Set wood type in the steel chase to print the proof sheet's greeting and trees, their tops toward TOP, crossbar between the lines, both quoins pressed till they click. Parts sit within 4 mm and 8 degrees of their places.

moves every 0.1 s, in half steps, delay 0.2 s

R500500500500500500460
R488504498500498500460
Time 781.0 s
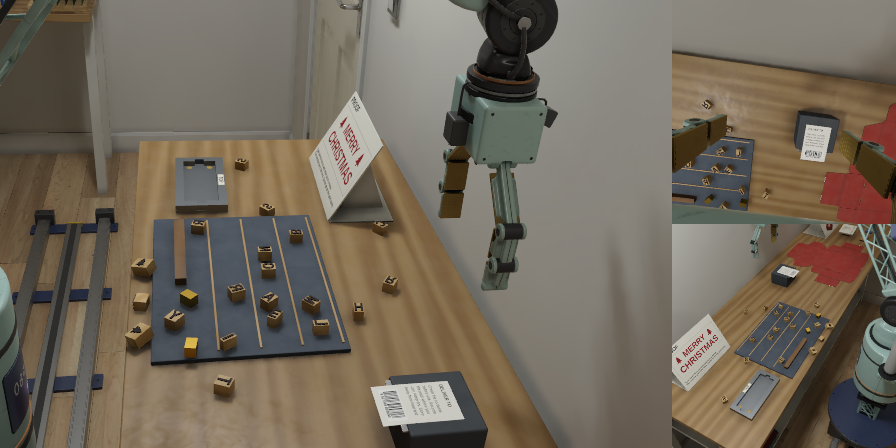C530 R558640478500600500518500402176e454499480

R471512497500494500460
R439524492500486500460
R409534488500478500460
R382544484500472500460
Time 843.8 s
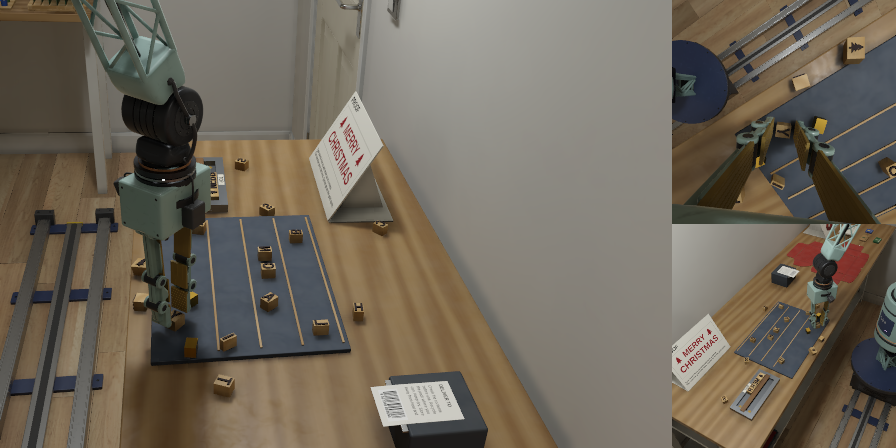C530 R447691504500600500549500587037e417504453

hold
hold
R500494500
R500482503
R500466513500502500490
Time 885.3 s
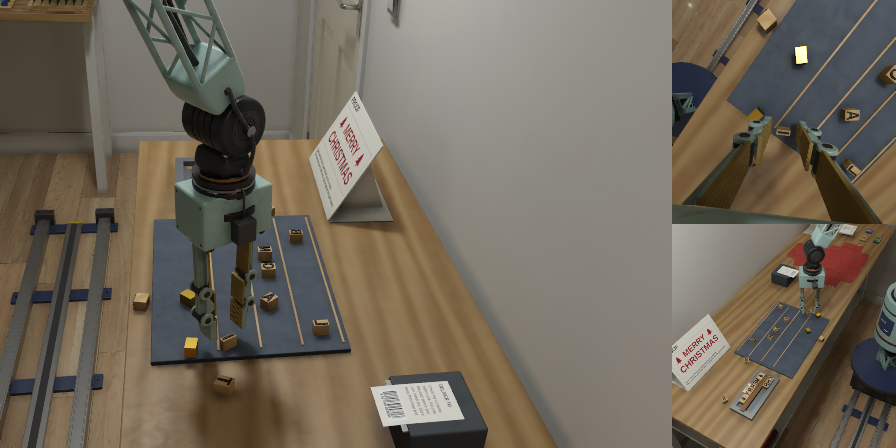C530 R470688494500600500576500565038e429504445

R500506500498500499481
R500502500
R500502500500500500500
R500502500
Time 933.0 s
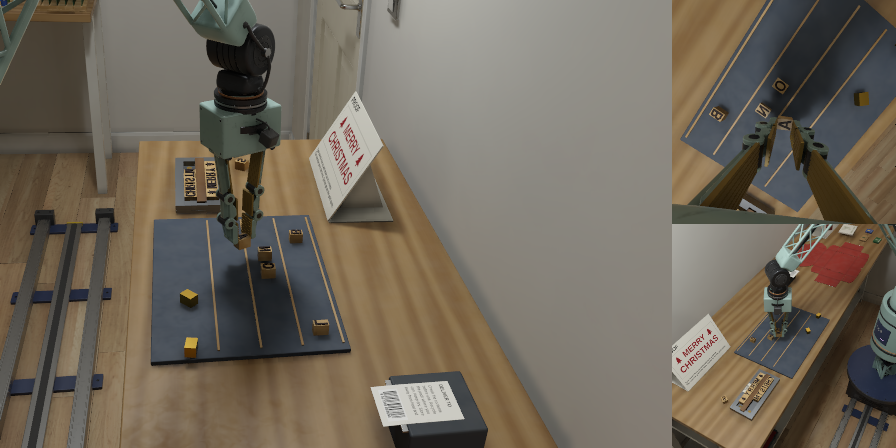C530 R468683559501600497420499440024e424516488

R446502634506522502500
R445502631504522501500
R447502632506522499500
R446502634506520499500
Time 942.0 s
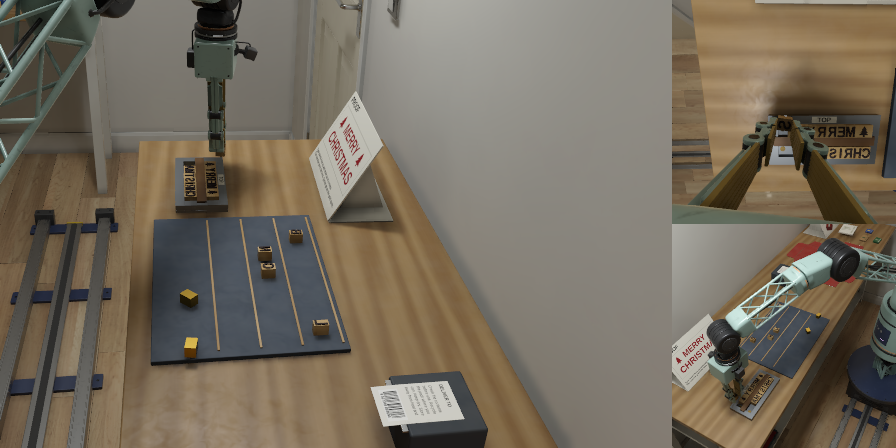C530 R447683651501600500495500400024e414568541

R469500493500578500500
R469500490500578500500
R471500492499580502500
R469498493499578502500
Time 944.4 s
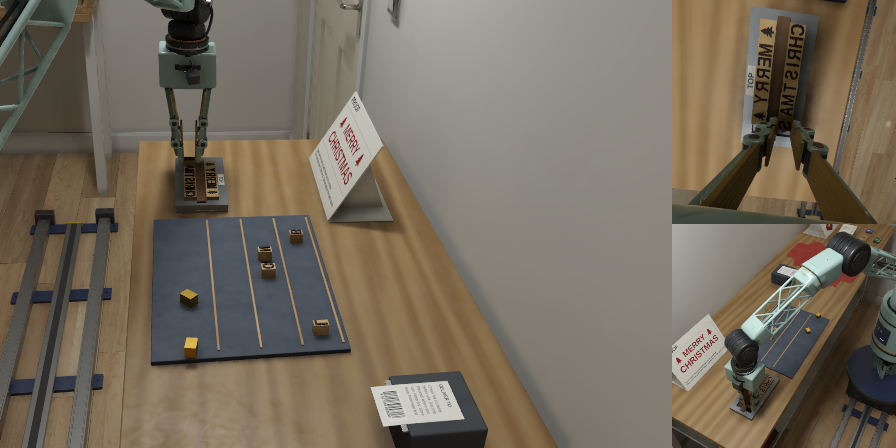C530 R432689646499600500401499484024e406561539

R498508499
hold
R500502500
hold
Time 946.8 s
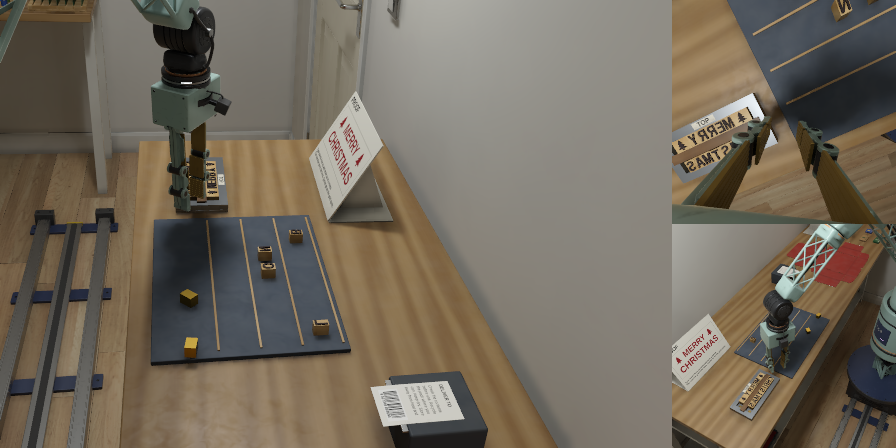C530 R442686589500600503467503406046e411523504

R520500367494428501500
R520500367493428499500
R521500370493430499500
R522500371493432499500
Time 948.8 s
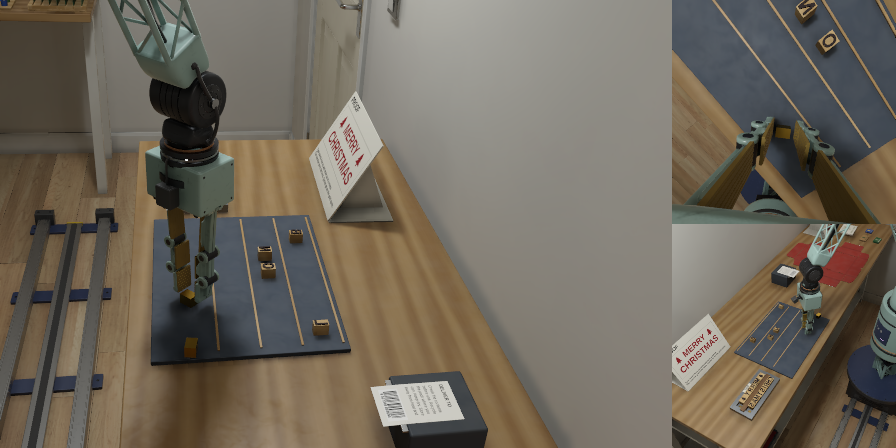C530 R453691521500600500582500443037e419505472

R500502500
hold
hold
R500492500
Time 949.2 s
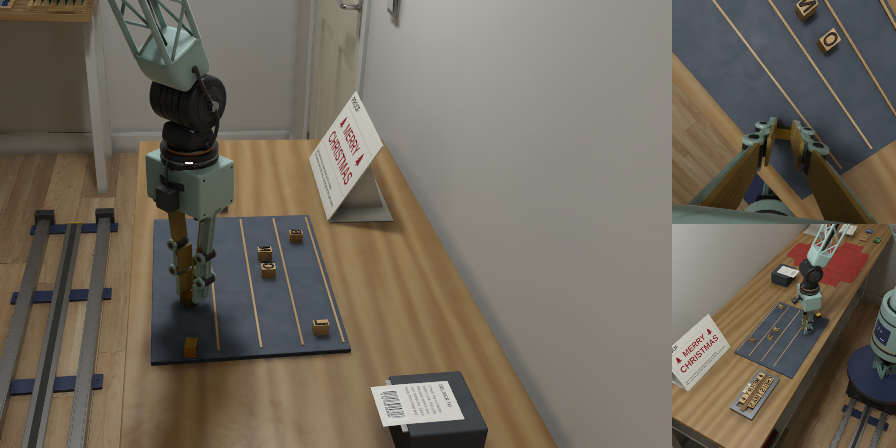C530 R453692521500600500582500443025e420505472

R499480502500500500490
R498466512500498500500
R494460529500496500500
R489466564500490500500
R486478600500482500500
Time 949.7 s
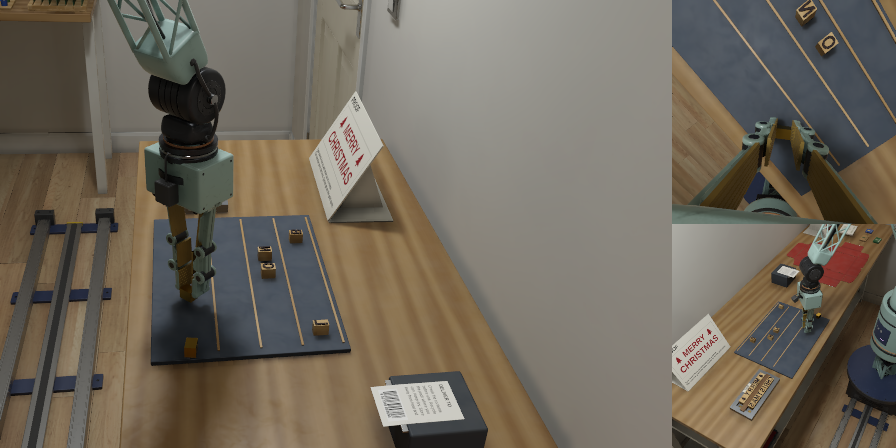C530 R453688522500600500582500443025e418503470

R480494626499478502500
R477500639502476501500
R476502643504476501500
R476502643504476501500
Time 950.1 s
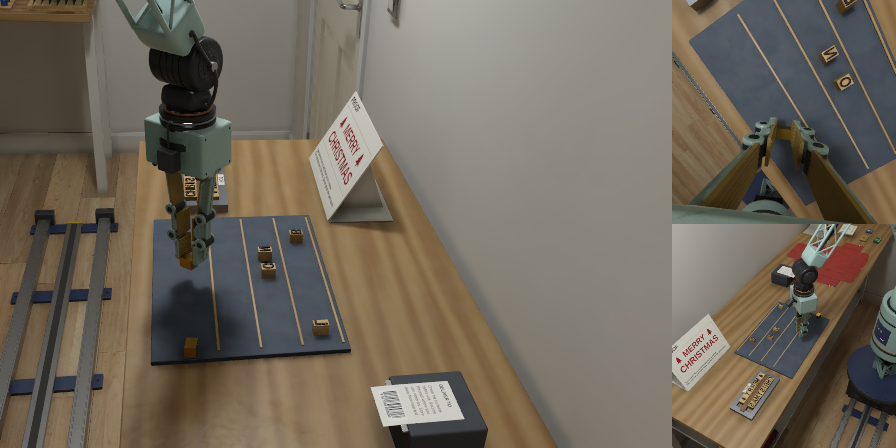C530 R450683540500600498588499452024e414506477

R478502642506476502500
R478502642507476501500
R478502642507476501500
R478502644506476499500
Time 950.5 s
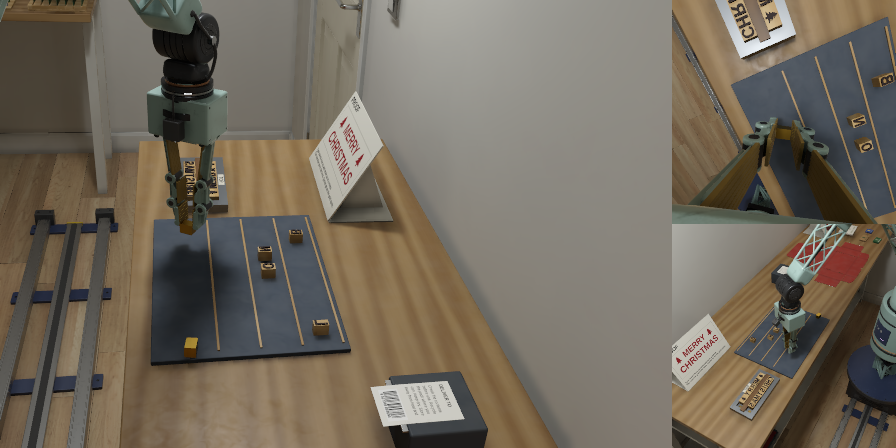C530 R445683569500600497595499468024e412515494

R478502644506476499500
R476502643506476499500
R479504643507476501500
R479504643507476501500
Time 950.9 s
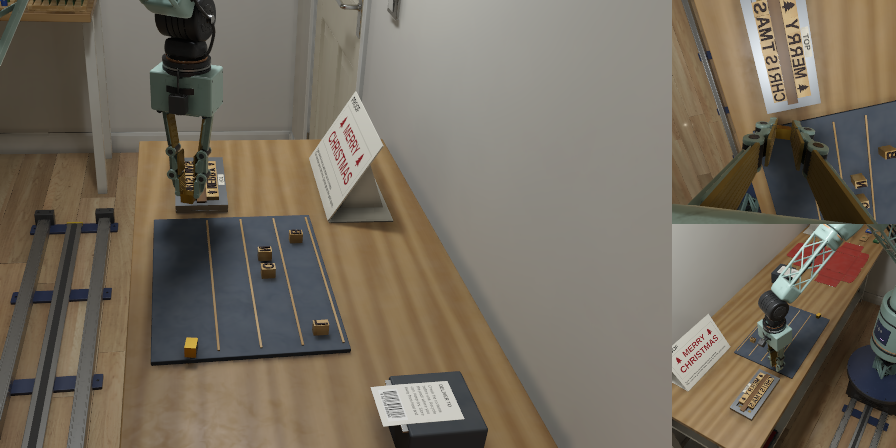C530 R440683595500600497598499483024e409528511

R479504643507476501500
R478504642506476499500
R481508629506478499500
R483510613506480499500
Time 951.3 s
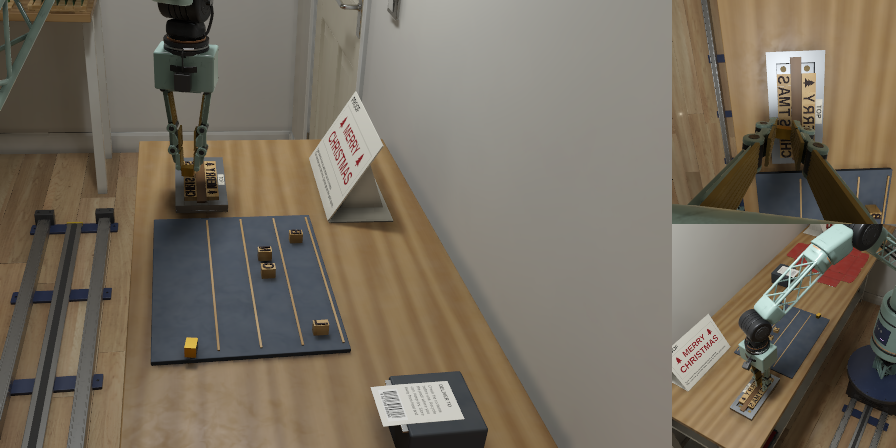C530 R435683628500600498600500502024e407545528

R489512576507486501500
R496514540
R499510514507498501500
hold
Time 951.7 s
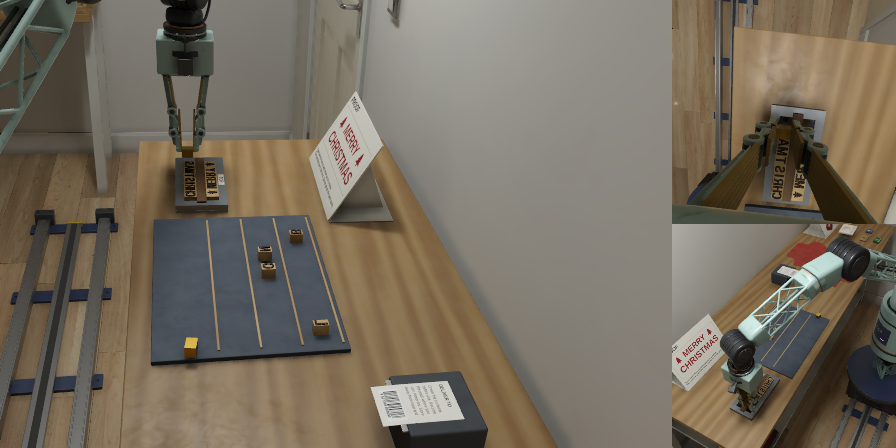C530 R431684650500600497599500516024e405566542

hold
R503498500
hold
hold
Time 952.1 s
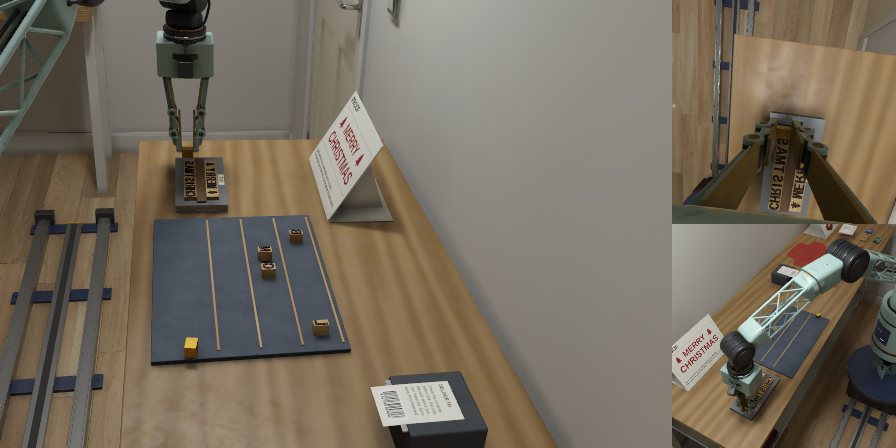C530 R430685652500600500599500517024e405565542

hold
R502502501
hold
hold
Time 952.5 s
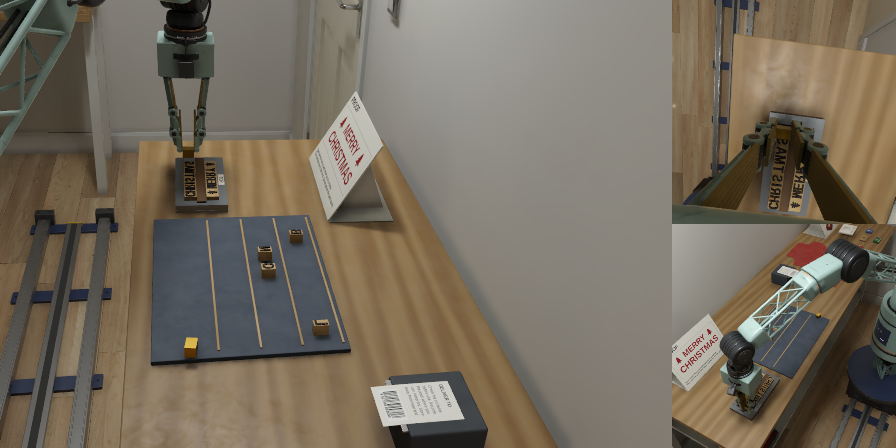C530 R431685652500600500599500517024e405566542

R500498500
hold
R500504500
R499512502
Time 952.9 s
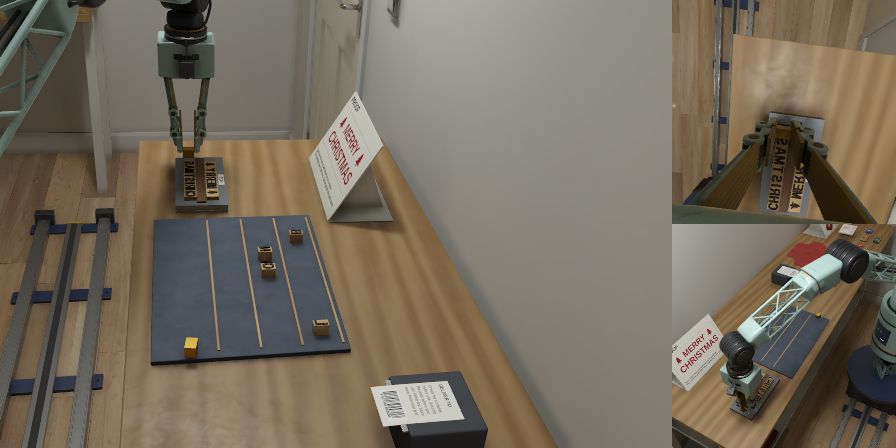C530 R431685652500600500599500517024e405566542

R498518499
R501516493
R503508490
R506502492
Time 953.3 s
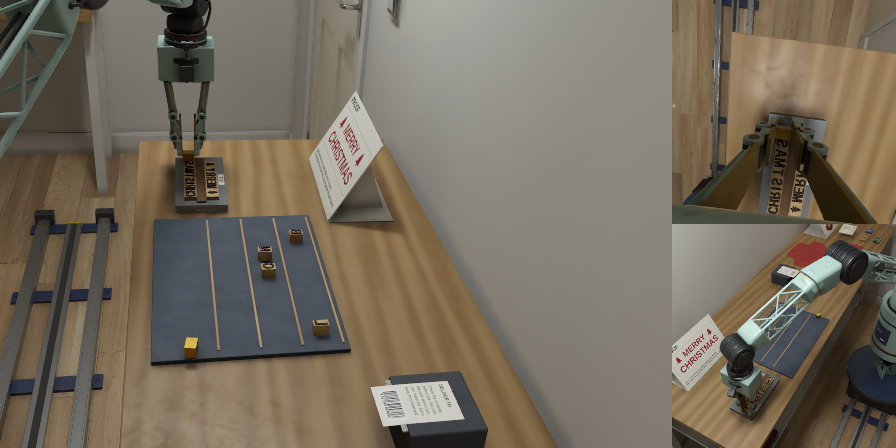C530 R431688652500600500599500517024e405567542

R507502498
R504506498498500499500
R502508501
R500510503
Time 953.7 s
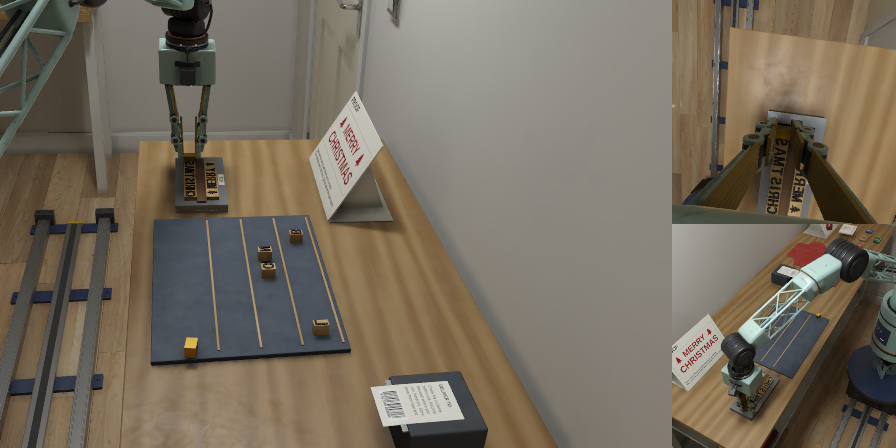C530 R431689651499600500599501517024e406566542

R499512504
R499512502
R499506502
hold
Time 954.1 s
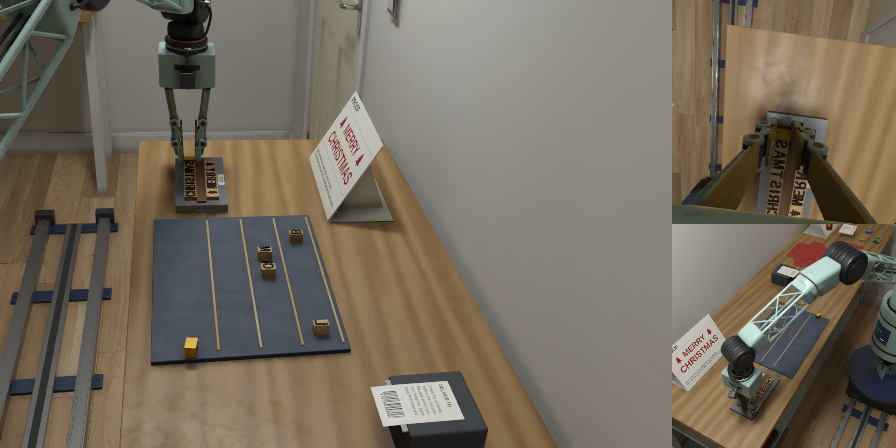C530 R431691651500600500599500517024e406567543

hold
R500500500500500500515
R500498500500500500506
R500496500
R500496500
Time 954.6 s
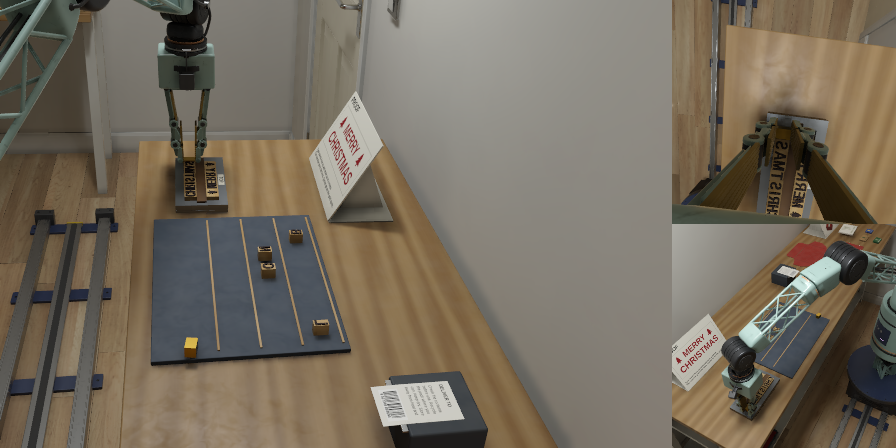C530 R431691651500600500599499516025e406567543

hold
R500500500500500500487
R500500500
hold
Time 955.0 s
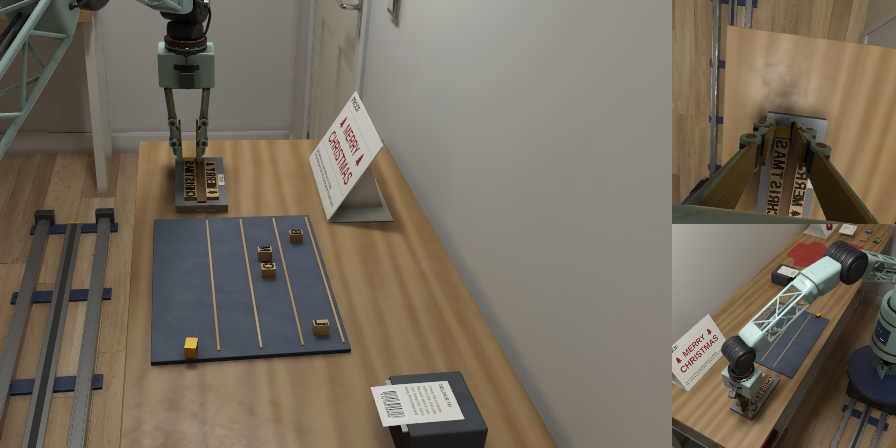C530 R431691651501600500599499517031e406567542

hold
hold
R500502500500500500490
R500506500
R500508500
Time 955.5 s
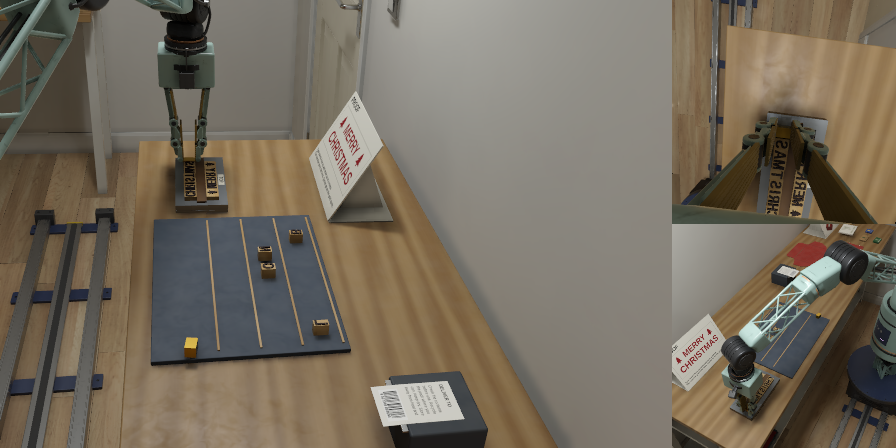C530 R431691651501600500599499517025e406567542

R500510500
hold
hold
R500506500
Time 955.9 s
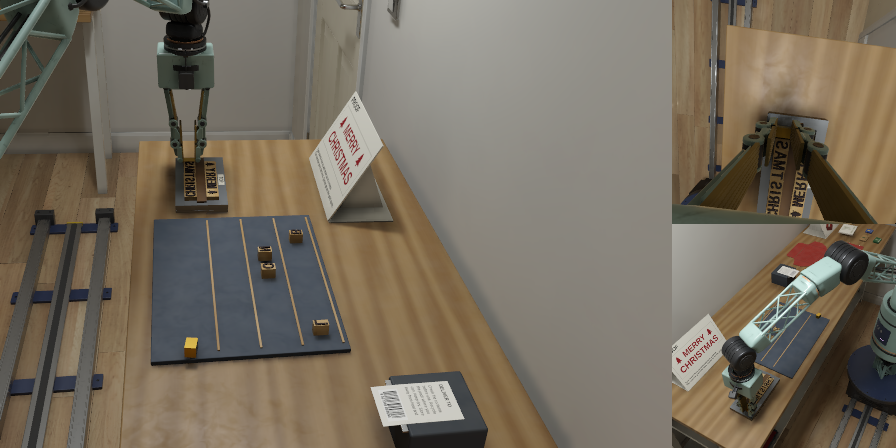C530 R431691651501600500599499516024e405567543

R500504500
R500502500
hold
R500500500
R500498500
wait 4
R500496500
hold
hold
R500496500499500502515
R500498500499500502507
hold
R500500500
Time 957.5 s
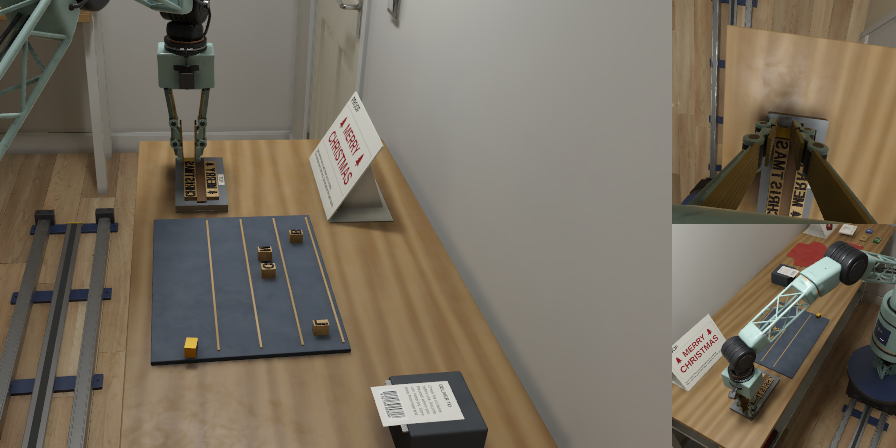C530 R431691651500600500599500516028e405567543

R500500500
hold
R500496500
R500492500
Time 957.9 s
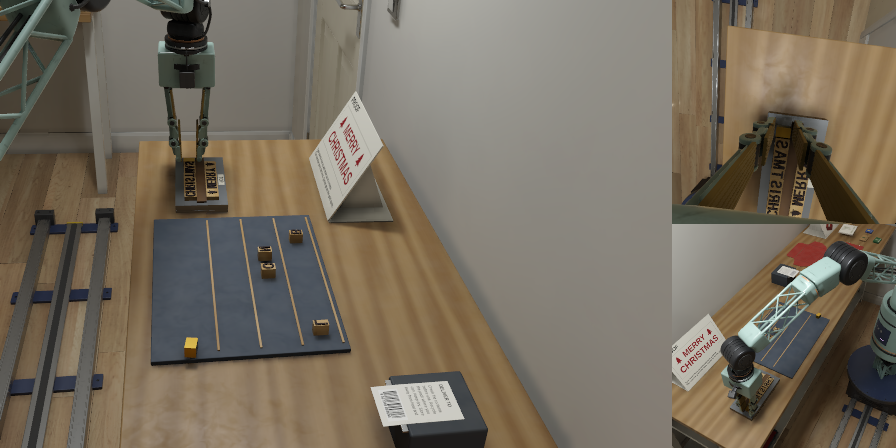C530 R431691651500600499599500516032e406568543

R500490500
R500490497
R500488487500496500500
R503484471500492500513
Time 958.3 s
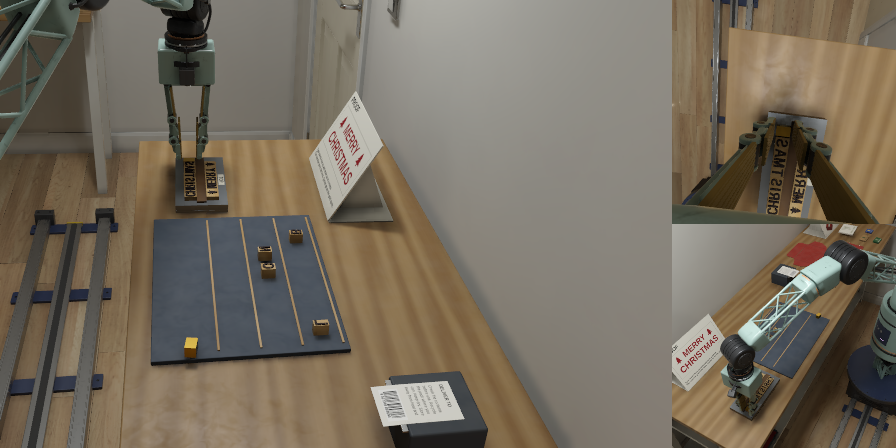C530 R431689651500600500599500516032e406567542

R509484438500484500500
R514492403500478500500
R518492376500472500500
R519496363500468500500
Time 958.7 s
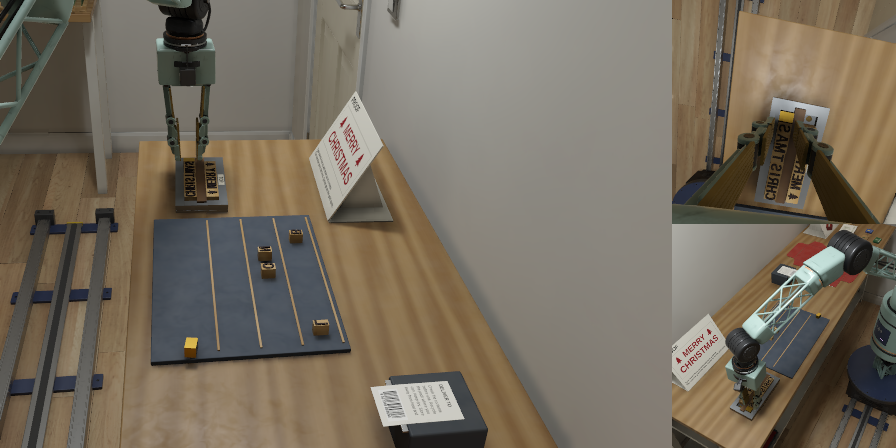C530 R432687642500600500597500525041e406559538

R520498359497466500500
R520498359496466502500
R518498360494466501500
R520496359494466501500
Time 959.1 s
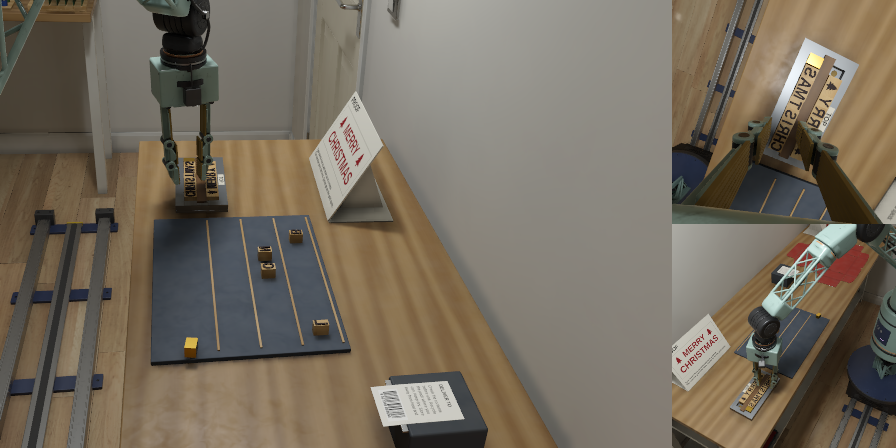C530 R437686614501600502589498546045e407538521

R520498361494466501500
R521500360494466501500
R520500361493466499500
R521498360493466499500
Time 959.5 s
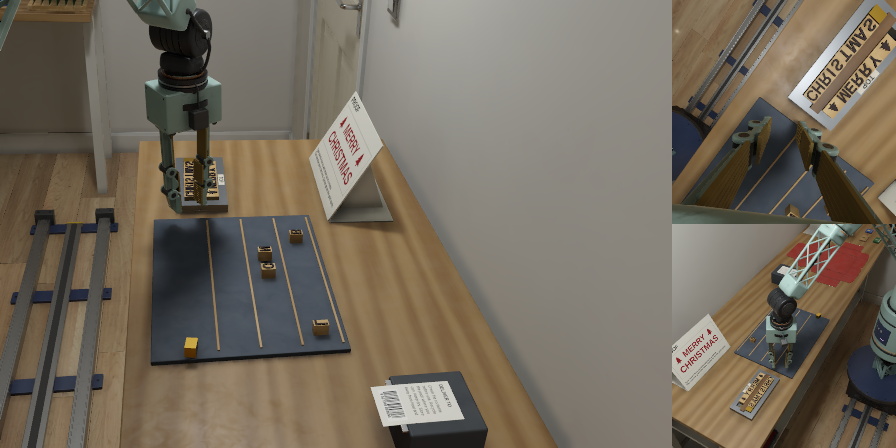C530 R441686585500600503574498567045e410522504

R520498359494466501500
R520500359494466501500
R520500361493466499500
R520500361493466499500
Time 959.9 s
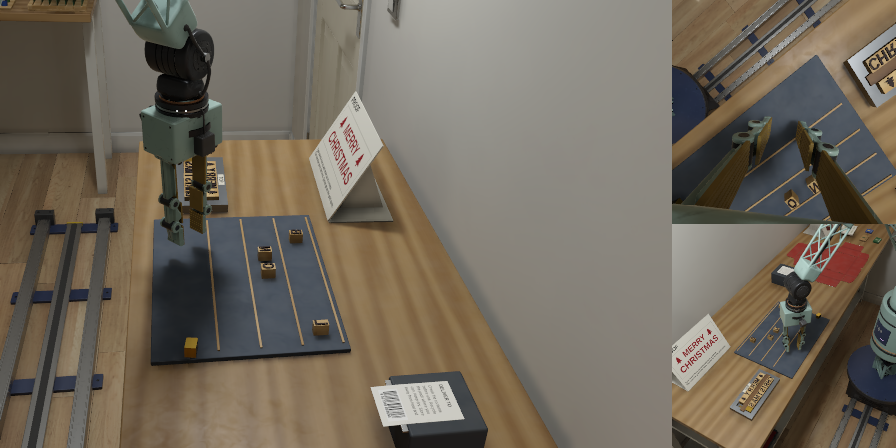C530 R445686556500600503556497583045e412511488

R521500360493466499500
R521500360494466501500
R520500361494468501500
R520498361493468499500
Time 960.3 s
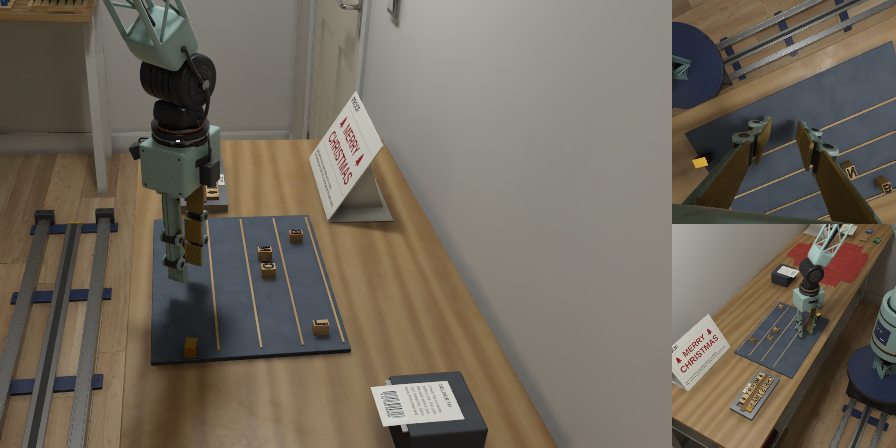C530 R449686527500600503533497594045e415503472

R520500367493468499500
R518500376493470499500
R515500406493476499500
R508500437493484499500
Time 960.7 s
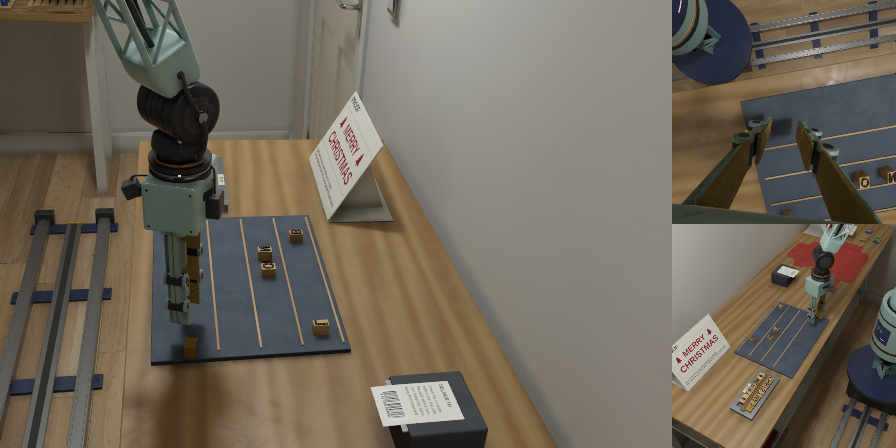C530 R454686498500600503510497599045e417497456

R506502471
hold
R503502503496500499500
hold
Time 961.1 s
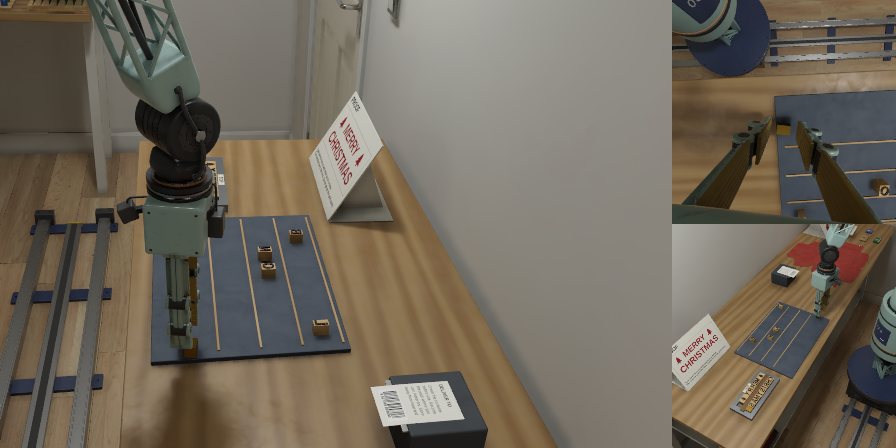C530 R455686486500600502501498600045e419495448

hold
hold
hold
hold
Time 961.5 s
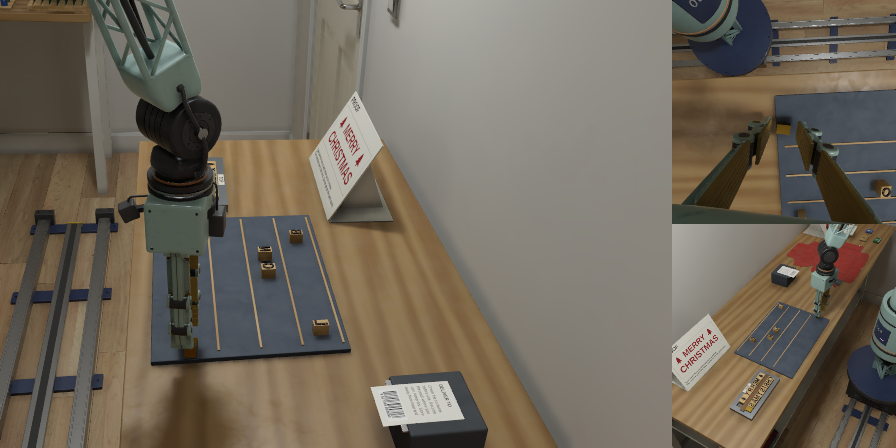C530 R455686487500600500501500600045e419496449

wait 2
R500514500500500500491
R500526500
R502528501500498500500
R498518499
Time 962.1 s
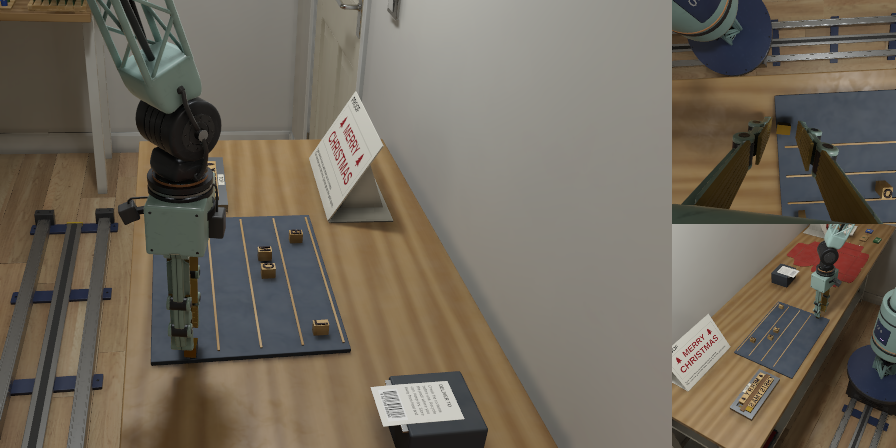C530 R455688487500600500501500600039e419496450

R500512500
R500506500500500500482
R500504500
hold
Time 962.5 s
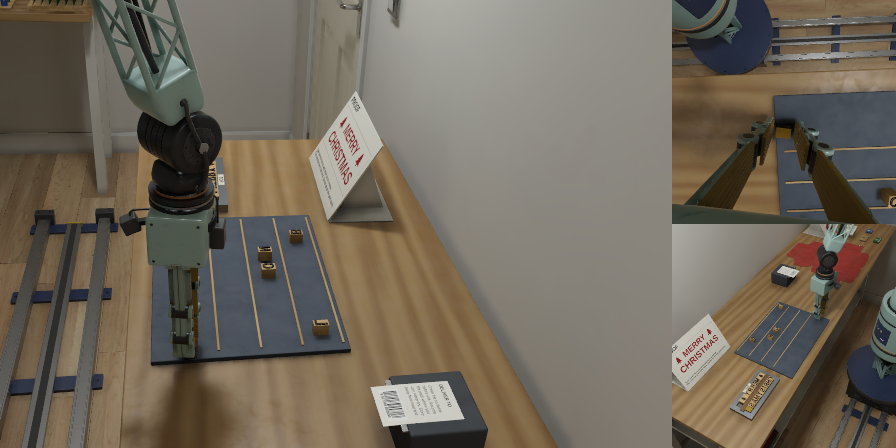C530 R456692487500600500500500600033e423498454

hold
R498492499
R499480502500502500500
R499464514500504500490
R499458533500508500500
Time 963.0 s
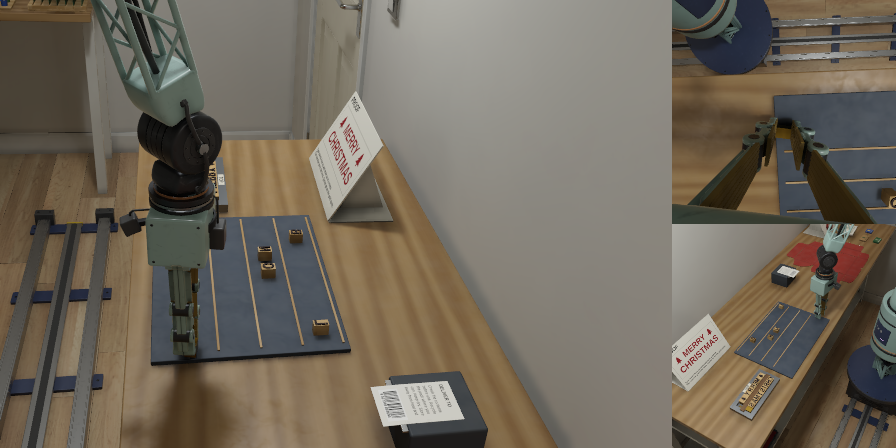C530 R456691487500600500500500600025e423498454

R496468569500516500500
R492482605500524500500
R492494633499530502500
R492498643502534501500
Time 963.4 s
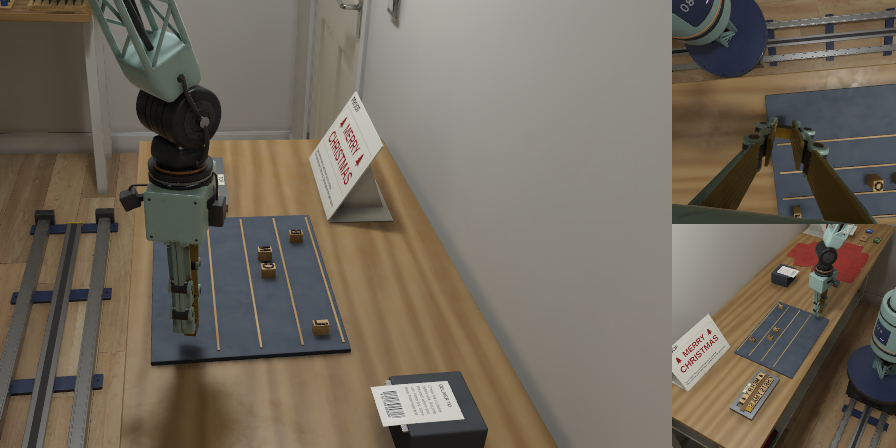C530 R455684491500600500504500600024e417496452

R491502647506534502500
R488502648507534501500
R488502648507534501500
R488502648507536501500
